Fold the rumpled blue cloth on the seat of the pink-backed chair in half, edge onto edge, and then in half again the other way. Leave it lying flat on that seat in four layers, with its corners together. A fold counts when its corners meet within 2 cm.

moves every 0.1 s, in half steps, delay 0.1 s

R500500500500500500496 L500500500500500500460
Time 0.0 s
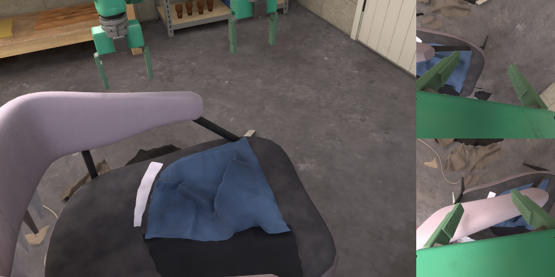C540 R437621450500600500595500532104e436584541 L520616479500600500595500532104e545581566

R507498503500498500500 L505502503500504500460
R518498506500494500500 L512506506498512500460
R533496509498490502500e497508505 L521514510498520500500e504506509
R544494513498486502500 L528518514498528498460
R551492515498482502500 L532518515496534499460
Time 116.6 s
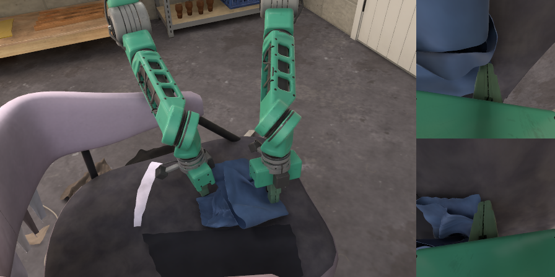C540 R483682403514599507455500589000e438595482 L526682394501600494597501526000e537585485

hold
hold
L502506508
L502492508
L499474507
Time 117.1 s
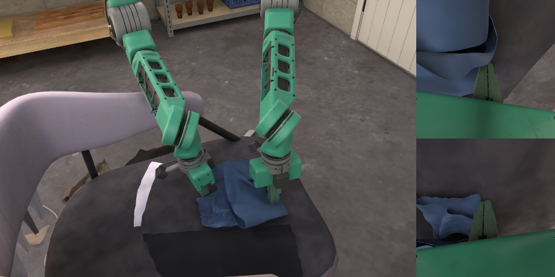C540 R483682403514599507455500589000e438595482 L526682394501600494597501526000e537585485

L500456504
L500446500
L501464497
hold
L501500502
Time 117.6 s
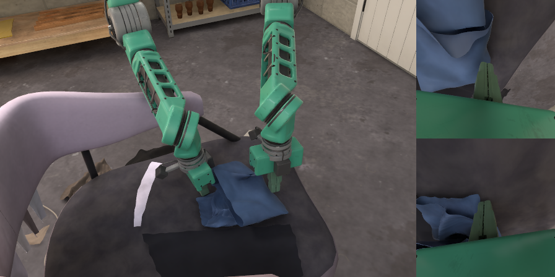C540 R483682403514599507455500589000e438595482 L526672395501600494597501526000e538584489

hold
hold
L500500500
L499498503
L497490515
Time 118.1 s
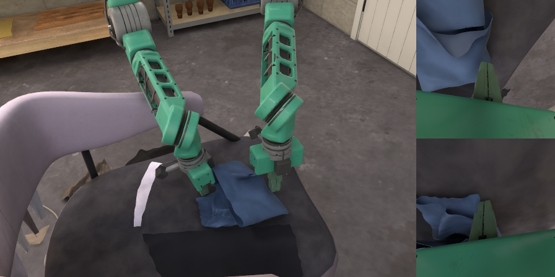C540 R483682403514599507455500589000e438595482 L526672395501600495597500526000e538584489

L494484528500502500500
L492494536
L491512534
L491532521502500499500
R499500498 L493544504
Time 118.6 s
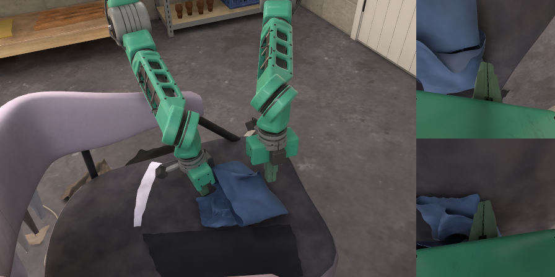C540 R483682403514599507455500589000e438595482 L524672403501600495597500525000e538585496

L496546497
L501538497
L500528500
L501520502
L500512500
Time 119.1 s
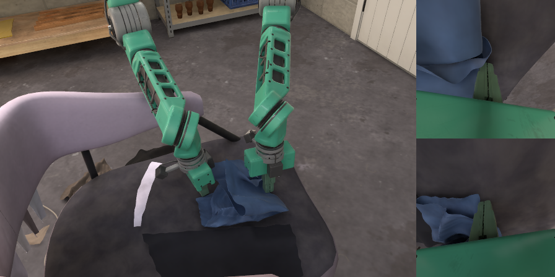C540 R483682403514599507455500589000e438595482 L524682402501600495597500525000e537587493

hold
L499506503
hold
hold
L501504502
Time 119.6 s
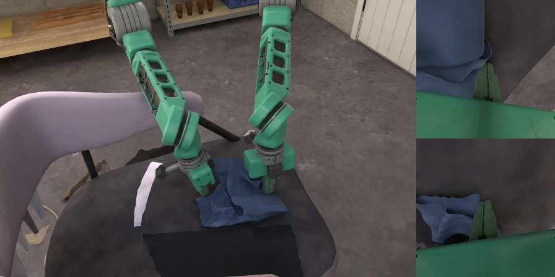C540 R483682403514599507455500589000e438595482 L524683402501600495597500525000e537587493

L501490502
L501472502
L500452500
L499440498
L496428493
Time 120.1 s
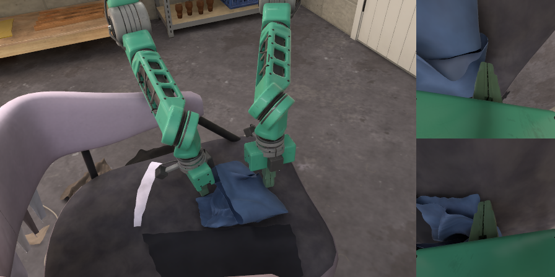C540 R483682403514599507455500589000e438595482 L524675402501600495597500525000e538586495

L492418484500500500500
L487412471495502498500
L484414461489504497500
L482424462487504498500
L482436466489504497500
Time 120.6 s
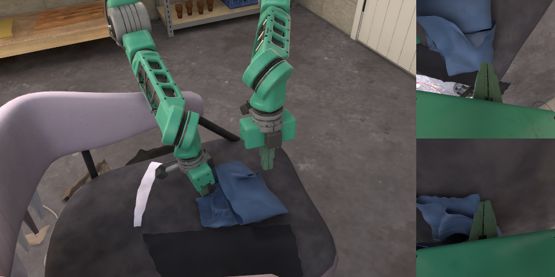C540 R483682403514599507455500589000e438595482 L521653396503599489597500524000e537582495

L487452475492502498500
L489470483495502498500
L494486492
L499496498497500499500
hold
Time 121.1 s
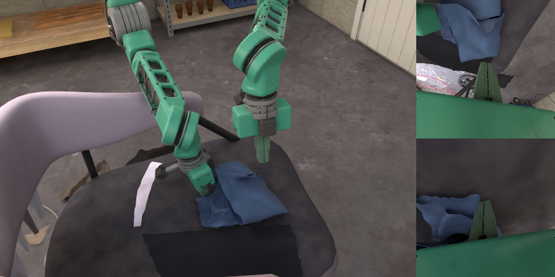C540 R483682403514599507455500589000e438595482 L518644391504599483598500522000e536580494

hold
hold
hold
L501498497
hold
hold
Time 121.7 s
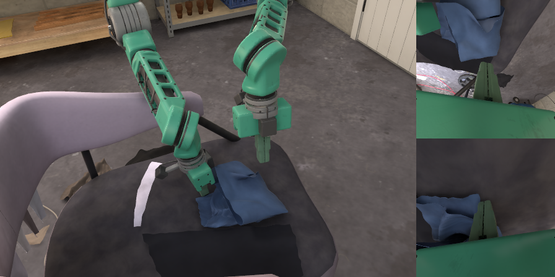C540 R483682403514599507455500589000e438595482 L518644391504598483598500522000e536580494

hold
R500496500
R500492500
R500488500
R500486500
R500484500
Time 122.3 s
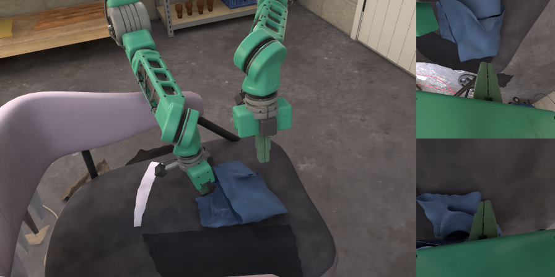C540 R483680403514599507455500589000e437595483 L518644391504598483598500522000e536580494

R500482500
R500482500
R500484500
R500486500
R500490500
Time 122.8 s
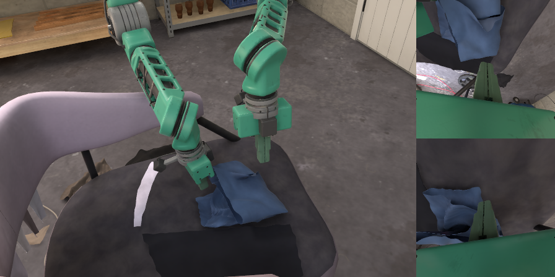C540 R483675403514599507455500589000e437595484 L518644391504598483598500522000e536580494

hold
hold
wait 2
R497490499500500500540 L498498505503500501540
R496478497500500500540 L496496514503498501540
R492464493500500500540 L492496520505496502540
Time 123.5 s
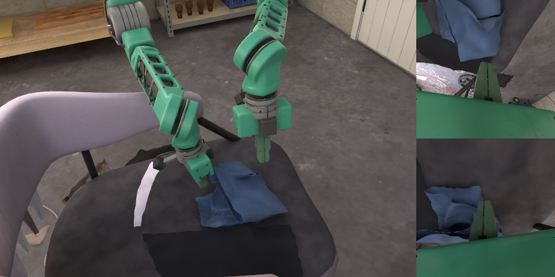C540 R483673403514599507455500589000e437595484 L518643392504599484598500522000e536580495

R489456492500498500540 L489496526505496502540
R488452490500498500540 L490492528508496502540
R487452489500500500540 L491492530508496502540
R485454485501500502540 L491494525507496501540
R485456481499498503540 L491496525507496501540
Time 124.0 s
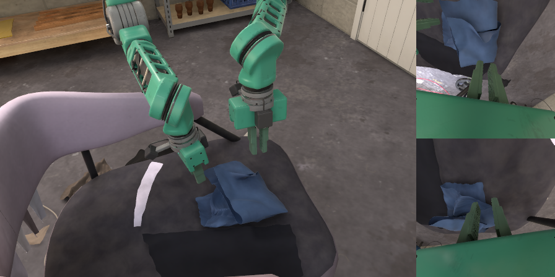C540 R480662401515599507455500589029e436595484 L516642398503599489597500526017e536579497

R482458478499498503540 L490494523506496503540e499502507
R481460476499498503540 L491494521506496503540e500506504
R480462475499498503540 L491494521507496501540e499502503
R479462473497498504535e501492488 L490494519507496501540e499494503
R479462473497498504500e500492479 L490492519506496503538
